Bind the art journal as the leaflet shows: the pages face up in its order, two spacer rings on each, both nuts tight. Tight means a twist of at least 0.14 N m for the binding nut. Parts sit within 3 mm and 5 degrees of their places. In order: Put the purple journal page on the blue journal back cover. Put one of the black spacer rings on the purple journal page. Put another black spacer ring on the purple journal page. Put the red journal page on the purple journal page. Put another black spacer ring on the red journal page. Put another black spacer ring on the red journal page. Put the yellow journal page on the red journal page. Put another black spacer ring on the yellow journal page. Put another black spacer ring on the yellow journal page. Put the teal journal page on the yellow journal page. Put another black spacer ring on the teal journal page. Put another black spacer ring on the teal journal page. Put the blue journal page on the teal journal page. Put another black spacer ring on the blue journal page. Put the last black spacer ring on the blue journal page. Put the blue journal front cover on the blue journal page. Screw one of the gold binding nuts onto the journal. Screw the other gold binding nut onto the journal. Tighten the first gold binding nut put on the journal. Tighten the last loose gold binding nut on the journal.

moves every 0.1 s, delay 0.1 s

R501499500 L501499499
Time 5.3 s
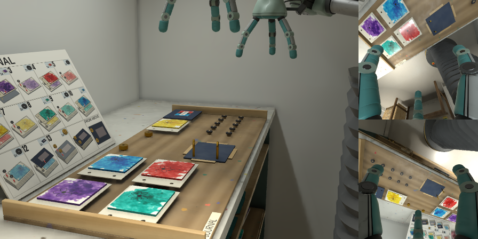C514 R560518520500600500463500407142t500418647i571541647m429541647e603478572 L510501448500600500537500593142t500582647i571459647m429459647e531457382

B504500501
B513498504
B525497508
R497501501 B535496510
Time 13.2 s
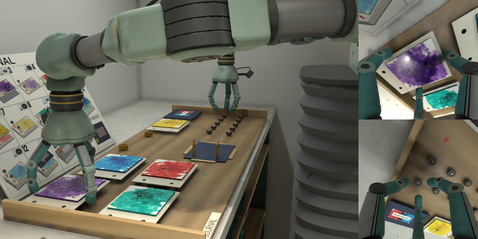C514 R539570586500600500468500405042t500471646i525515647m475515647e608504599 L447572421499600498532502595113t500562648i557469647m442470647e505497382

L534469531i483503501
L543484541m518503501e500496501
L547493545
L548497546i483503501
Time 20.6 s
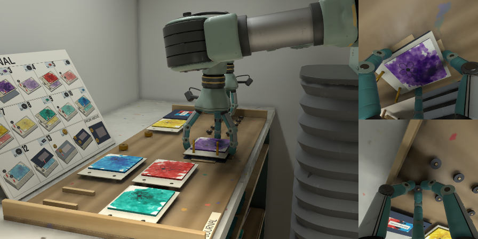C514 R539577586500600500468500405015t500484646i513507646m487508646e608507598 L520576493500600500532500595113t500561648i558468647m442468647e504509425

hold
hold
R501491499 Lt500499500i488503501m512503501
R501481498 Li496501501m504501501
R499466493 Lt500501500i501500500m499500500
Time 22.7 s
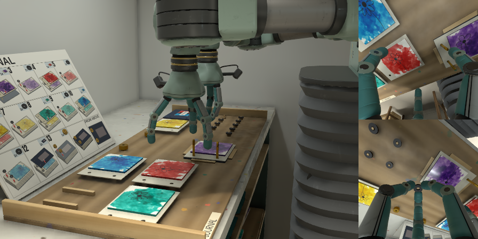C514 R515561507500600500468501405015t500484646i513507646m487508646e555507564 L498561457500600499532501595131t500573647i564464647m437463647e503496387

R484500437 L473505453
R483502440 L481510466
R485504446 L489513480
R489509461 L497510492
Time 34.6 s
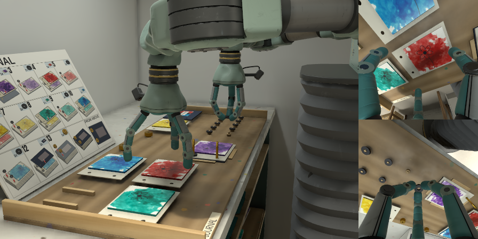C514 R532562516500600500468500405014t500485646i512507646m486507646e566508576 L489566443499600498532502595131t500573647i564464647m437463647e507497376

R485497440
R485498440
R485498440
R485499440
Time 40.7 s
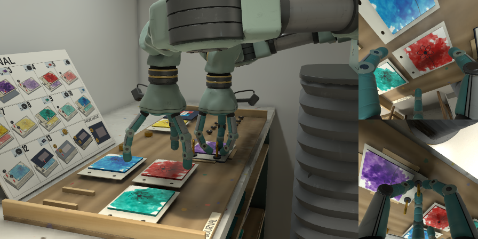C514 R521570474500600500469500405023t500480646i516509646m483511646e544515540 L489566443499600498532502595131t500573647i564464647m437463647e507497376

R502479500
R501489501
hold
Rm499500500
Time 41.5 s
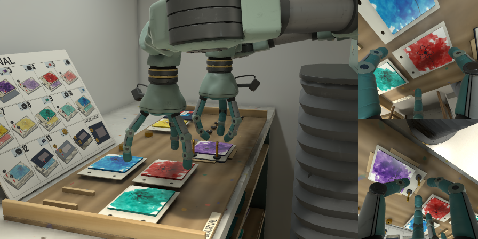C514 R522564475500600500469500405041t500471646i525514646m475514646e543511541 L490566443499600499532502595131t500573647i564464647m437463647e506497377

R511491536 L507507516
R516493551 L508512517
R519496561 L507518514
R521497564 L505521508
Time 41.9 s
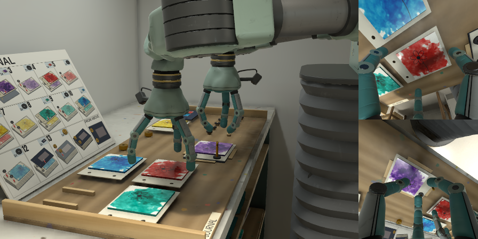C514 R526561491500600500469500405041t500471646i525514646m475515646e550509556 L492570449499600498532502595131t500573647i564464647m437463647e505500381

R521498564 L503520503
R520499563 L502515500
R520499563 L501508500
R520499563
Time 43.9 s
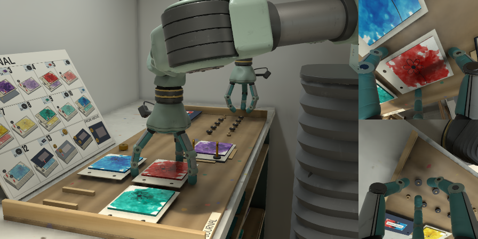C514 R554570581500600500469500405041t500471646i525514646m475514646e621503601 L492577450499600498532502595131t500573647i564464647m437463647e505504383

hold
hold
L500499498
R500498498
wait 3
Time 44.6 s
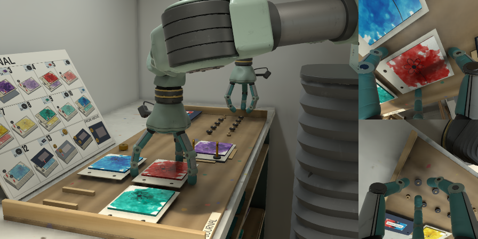C514 R554570581500600500469500405041t500471646i525514646m475514646e621503601 L492577449499600498532502595131t500573647i564464647m437463647e505504382

Lt500495500i497502500m503502500
Lt500487500i490506500m510505500
Li490505500m509505500
Li490505500m509505500
Lt500503500i495502501m504502501
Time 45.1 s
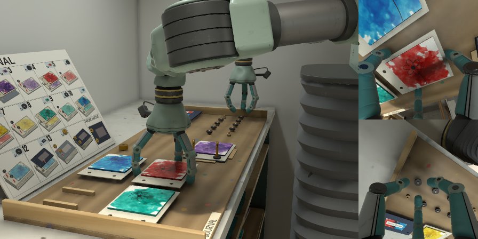C514 R554570581500600500469500405041t500471646i525514646m475514646e621503601 L492577449499600498532502595116t500564647i558467646m441467646e505504382

Lt500499501i489505502m511505502
Lt500493502i484508502m517508502
Li484507502m516507502
hold
L500500498i484505502
Li484505501m516505501
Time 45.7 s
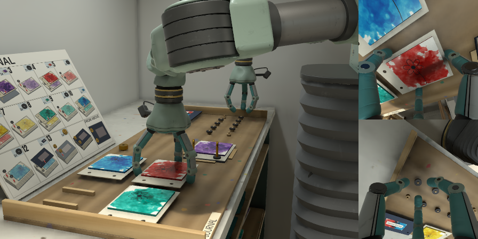C514 R554570581500600500469500405041t500471646i525514646m475514646e621503601 L492577449499600499532502595115t500565648i558469647m442469647e505504382

hold
L501498499
L501492499
L501482499
L504467505i484504501m517505501
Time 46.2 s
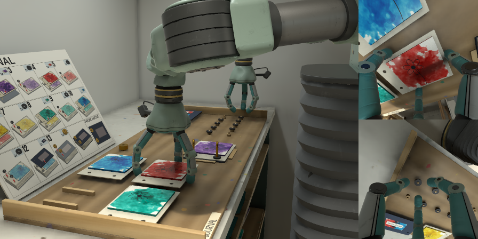C514 R553570581500600500469500405041t500471646i525514646m475514646e621503601 L492576449499600498532502595115t500565648i558469647m442468647e505503382

L509458513
L520463528
L528475540t500494500
L534488550m517505501
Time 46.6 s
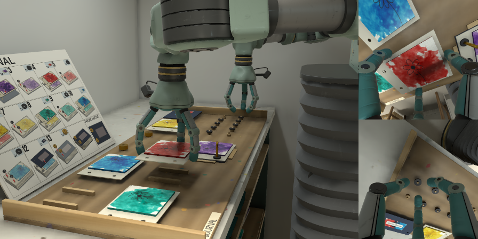C514 R554570580500600500469500405041t500471646i525514646m475514646e621503601 L496563456499600499532502595115t500564648i558468647m442468647e503496389

R500499499 L535495553i483505501
L536498554501500499500m517504501
L536499554e499510557
L534501551
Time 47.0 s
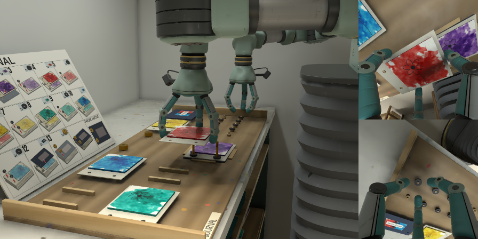C514 R553570581500600500469500405041t500471646i525514646m475514646e620503601 L509561475500600498532502595115t500564648i558468647m442468647e501497409

L531505546501501500500m518505501
L523508533
L515511520
L507509507501500500500
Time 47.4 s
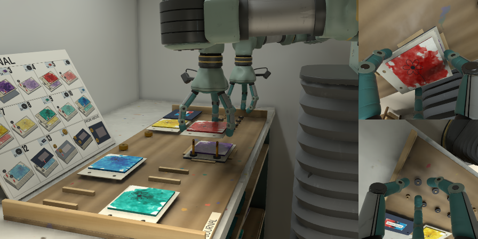C514 R553570581500600500469500405041t500471646i525514646m475514646e620503601 L519564491500600499533501595115t500564648i558468647m442468647e503501424

L502504501i482504501
L500500499501500500500t500495500
hold
Li483504501m517504501
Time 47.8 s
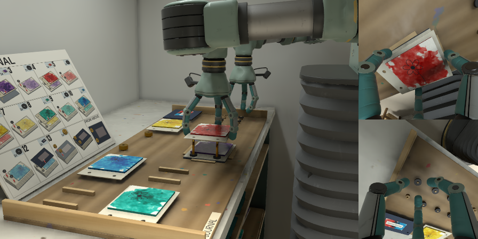C514 R553570580500600500469500405041t500471646i525514646m475514646e620503601 L519566492500600500533500595115t500564648i558468647m442468647e503502424

R501500499
R501506499 L501500500m518504501
R500513499 Li482505501
R500517499 L501500500t500496501
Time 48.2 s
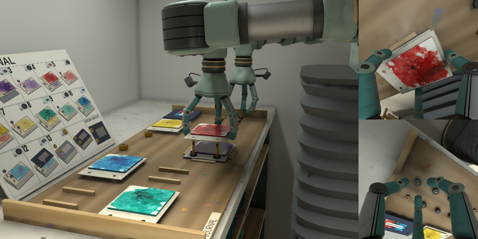C514 R553573581500600500468500405041t500471646i525514646m475514646e620504601 L520566492500600500533500595115t500564647i558468647m442467647e503502424

R500516499
R500510499 Li482504501
R500504499
hold
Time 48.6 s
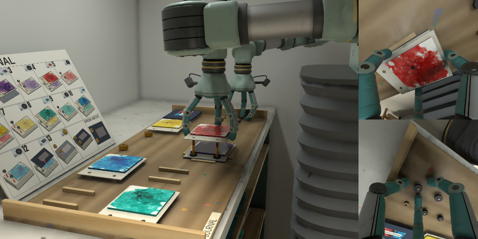C514 R553577581500600500469500405041t500471646i525514646m475514646e620506600 L520566492500600500533500595115t500564648i558468647m442467647e503502424

hold
Rt500507500i493496500m506496500 L500500499t500496500
Rt500511500i490495500m509494500
Rt500511500i490494500m510494500 L500501499
Rt500507500 L500501499t500497500
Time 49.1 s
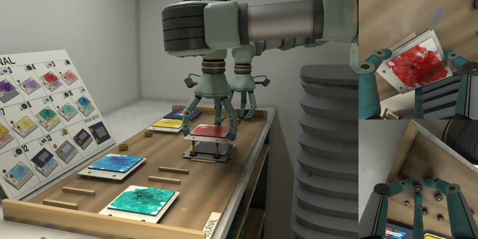C514 R553577581500600500469500405024t500481646i517510646m482510647e620506600 L519567492500600500533500595115t500564648i558468647m442467647e503502424

Rt500503499i495497498m505498498
Rt500505498i493496497m507496497
Rt500505498
hold
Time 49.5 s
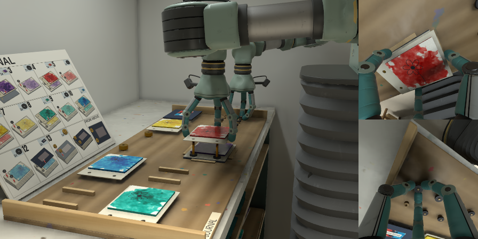C514 R553578581500600500469500405014t500485645i512507645m487508645e620506600 L519567493500600500533500595115t500564647i558468647m442467647e503503424

hold
Rt500502500i499499500m502498499 L501503498
L501508498
Rt500502499i498499499 L501509498
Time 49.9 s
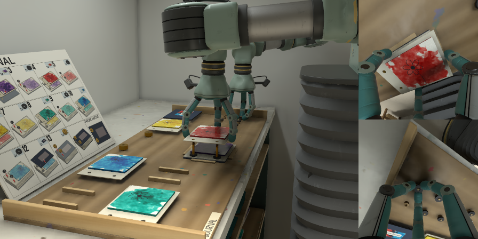C514 R553577581500600500469500405014t500485646i513507646m486508645e620506600 L519568492500600500533500595115t500564647i558468647m442467647e503504424

L500507498m519504501
hold
hold
Li482503501
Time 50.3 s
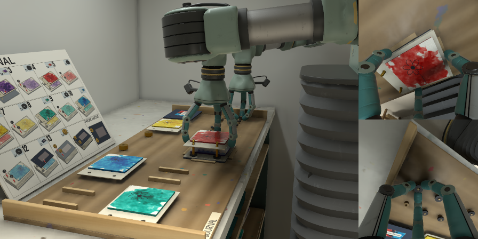C514 R553577581500600500469500405015t500485646i513507646m486507646e620506600 L519571492500600500533500595115t500564647i558468647m442467647e503505424

Ri496498498m504499499
hold
Rm504499498 L501500499
L501504499t500497500
Rt500503499m505498498 L501509499
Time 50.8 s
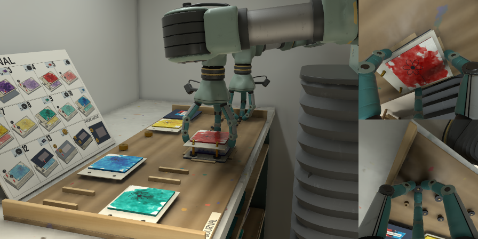C514 R553577581500600500469500405015t500485646i513507646m486508646e620506600 L519571492500600500533500595115t500564647i558467647m442467647e503505424

Ri495498498 L501513499
L501513499m519503501
L501509499
Ri495497498
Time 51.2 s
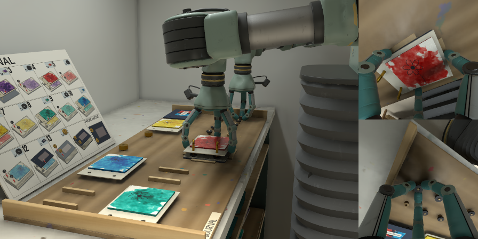C514 R553577581500600500469500405015t500485646i513508646m486508646e620506600 L519576492500600500533500595115t500564647i558467647m442467647e504508424

Ri495497497
Lt500498501
Ri494497497
R501497499 Li487504501m513504501
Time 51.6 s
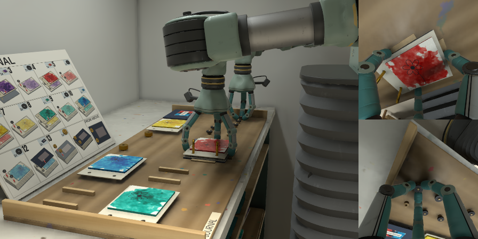C514 R553577581500600500469500405015t500485646i513507645m486508646e620506600 L519576492500600500533500595116t500564648i558467647m442467647e504508424

R501490499 Lt500499500i495501501m505501501
R500481498 Lt500501499i501500500m499499500
R498466493 L500498499t500502499i502499500m498499500
R495457484 Lt500503500i502498500m498498500
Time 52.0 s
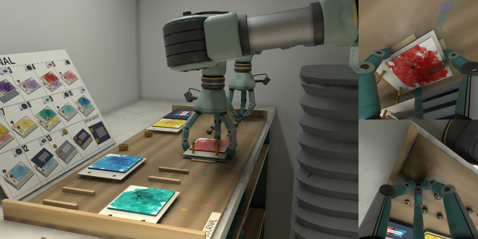C514 R553574581500600500468500405015t500485646i513507645m486508646e620504601 L519576492500600500533500595118t500565647i559467647m441466647e504508424

R488462468 Lt500504500i503497500m497498500
R480475452 L501497499t500506500i503497500m496497500
R475488442500500500500 L501490499t500505500m498499500
R473495439t500504498i496499498m506497497e445506486 L501481499
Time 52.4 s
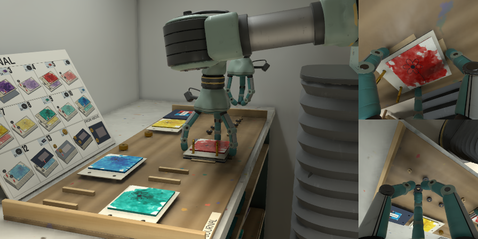C514 R548562569500600500469500405013t500485646i512506645m486508646e608503599 L519576492500600500533500595128t500571647i563464647m437463647e504508424

R473498439i497500499e443505482 L499467496
R473499439 L497458490
R474499439t500502499 L489464474
R474498438i497498499m503497499 L482479457e495488458
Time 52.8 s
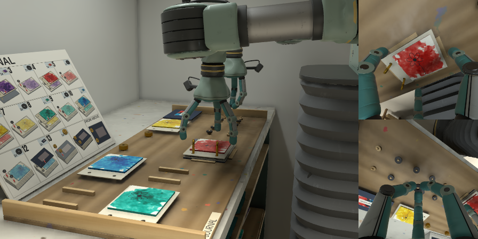C514 R538562547500600500468500405010t500487645i510507645m489507645e588505592 L518564491500600500533500595130t500573647i563464647m437464647e502499421

R474498438m502497499 L476492446
R473498437t500503499i498497499 L474498442
R474500437 L474500442
R474499438 L475499443499500500500
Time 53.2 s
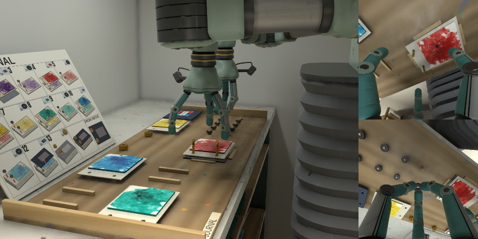C514 R528562525500600500468500405010t500486645i510507645m489507645e568507578 L510561472500600500533500595130t500573647i563464647m437464647e501497400

R474498439 L475498444
R474497439 L474499444
R474498439 L474499444
R474499439 L474499444
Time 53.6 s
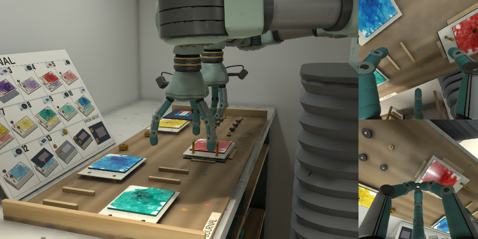C514 R518561503500600500468500405010t500486645i510507645m489507645e552507560 L500561452500600500533500595130t500573647i563464647m437464647e505495380

R475502442t500504499i498496499 L474498444499499501500
R477504448 L474498444
R484508463 L475498445
R492511479 L476500446499500500500
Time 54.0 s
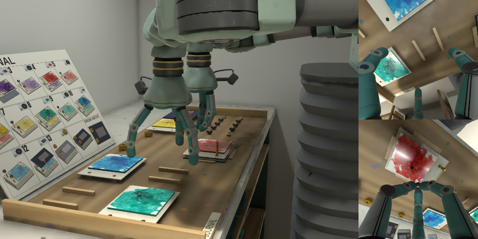C514 R508563482501600501468501405010t500486646i511506646m489506645e543508541 L490561431499600499532501595130t500573647i563464647m437464647e512493363

R498509492 L478504449
Rt500504498m501498500 L481509455
L488515469
Rt500504498 L494518484
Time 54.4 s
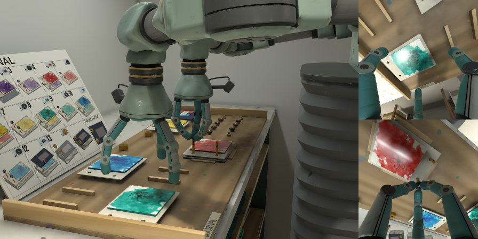C514 R507566478500600500468500405010t500487646i512506646m490506645e542510539 L481564413500600499532501595130t500573647i563464647m437464647e518494354

Ri496495497 L499513495
hold
hold
hold
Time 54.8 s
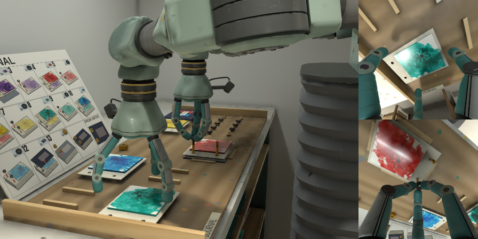C514 R507566478500600500468500405010t500487645i512507646m489505645e542510539 L480568410500600499532501595130t500573647i563464647m437464647e519496353

Rt500503499i496495497m500501500
Rt500502499m500502500
R501499501 L501498501
R502499502i495496497m501501500 L501498502
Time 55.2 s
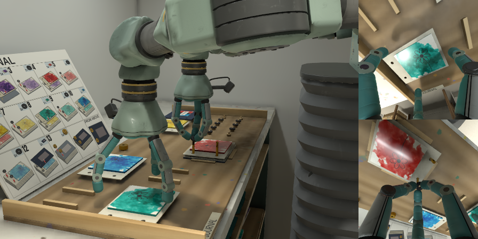C514 R507566478500600500468500405010t500488645i513506646m489506645e542510539 L480568410499600499532502595130t500573647i563464647m437464647e519496353

hold
hold
hold
hold
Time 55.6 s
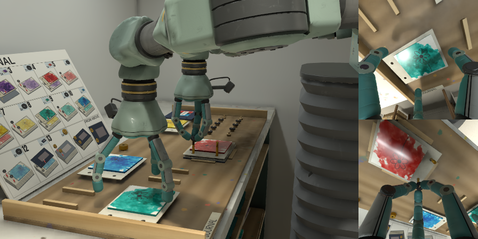C514 R507566479500600500468500405011t500488645i513506646m489507645e543510539 L480568411499600499532502595130t500573647i563464647m437464647e519495354

R500498501
R499499502
hold
R501500502
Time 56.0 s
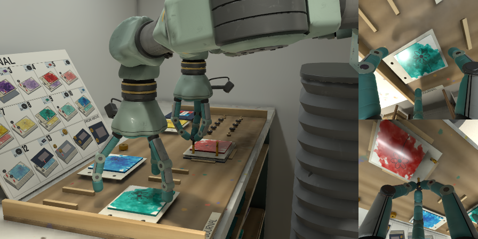C514 R506566479500600500468500405011t500488645i513506646m489507646e543510539 L480568411499600499532502595130t500573647i563464647m437464647e519495354

hold
Rt500501500i494497497
R501499501
Ri493496496
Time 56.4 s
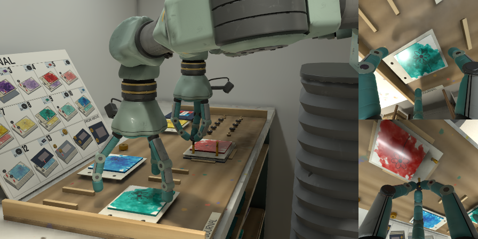C514 R506566479500600500468500405010t500487646i512506646m489507646e543510540 L480568411499600499532502595130t500573647i563464647m437464647e519495354

hold
Rt500502499i496498498m503498498
R501499501499500499500
R501500501497500497500
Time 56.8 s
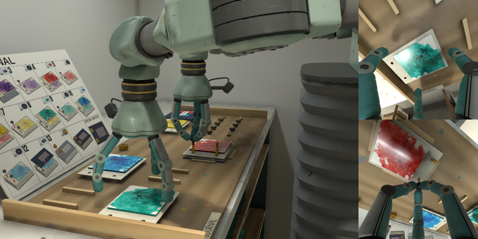C514 R506566479500600500468500405010t500487646i511506646m489506645e543510540 L480568411499600499532502595130t500573647i563464647m437464647e519495354

R500500502495500495500m502499499
R500501502493500494500m502500500
R500501502492500493500
R500502502491500493500i496497498
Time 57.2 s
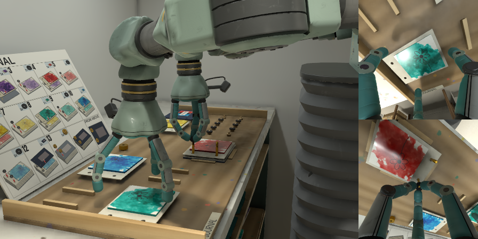C514 R506567479508599492468495405010t500487645i511507646m489506645e544512541 L480568411499600499532502595130t500573647i563464647m437464647e519495354

R500502502491500493500
R500502502492500493500t500502499m503499499
R501501502494500495500
R501501501497500496500
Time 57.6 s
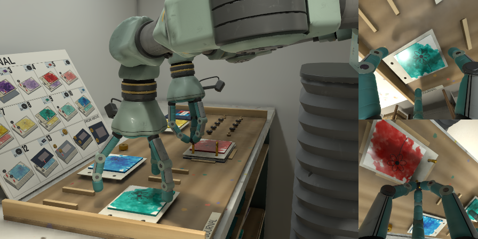C514 R506568480516597483468488406009t500488645i511506646m489506645e544515542 L480568411499600499532502595130t500573647i563464647m437464647e519495354

Ri495496497
hold
Rt500503499m504499498
hold
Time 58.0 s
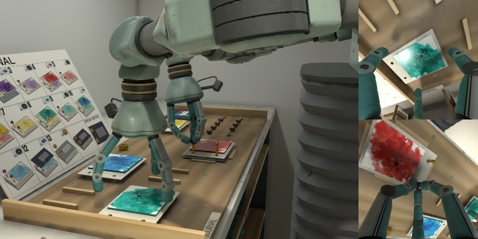C514 R506568480518597482467488406009t500487645i511506646m489506645e544515541 L480568411499600499532502595130t500573647i563464647m437464647e519495354

hold
R501501501i494496497
R502502501
R502504501
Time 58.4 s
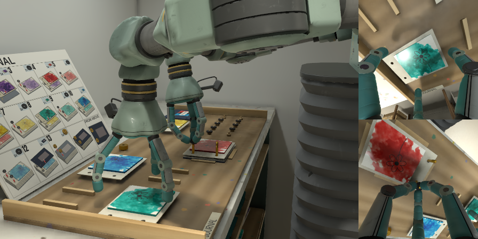C514 R506568480518597482467488406009t500488646i511506646m490506645e544515541 L480568411499600499532502595130t500573647i563464647m437464647e519495354

R502504501
R501503501
R500502501
R501502500
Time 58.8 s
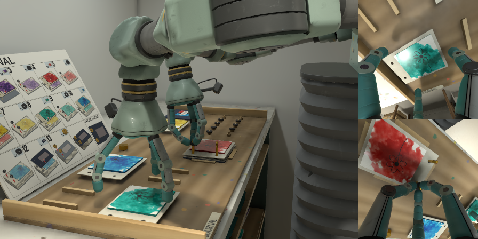C514 R506569480518597482467488406009t500488646i512506646m490506645e545516541 L480568411499600499532502595130t500573647i563464647m437464647e519495354

R502502500
R502501501
R501501502
R501501501
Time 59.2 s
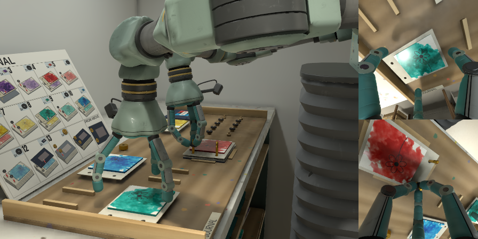C514 R506570480518597482467488406009t500488646i512505646m490506645e545516541 L480568411499600499532502595130t500573647i563464647m437464647e519495354

R500502500
R501504500
R502507500
R502506501
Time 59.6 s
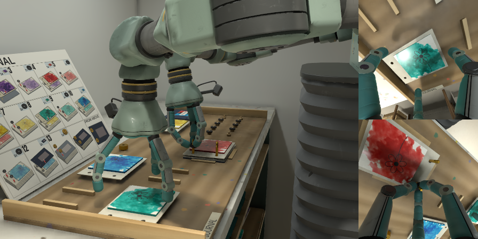C514 R506571480518597482467488406009t500488646i512505646m490506645e545517541 L480568411499600499532502595130t500573647i563464647m437464647e519495354

hold
Ri492498496
hold
hold
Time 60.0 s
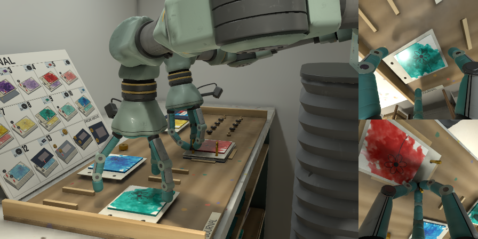C514 R506572480518597482467488406009t500488645i512505646m489506645e545518541 L480568411499600499532502595130t500573647i563464647m437464647e519496354

Rt500501499i496499498m502500499
Rt500499500i500499500m501500500
Rt500498500i501501500m499501500
Rt500497500i502501500m498501500
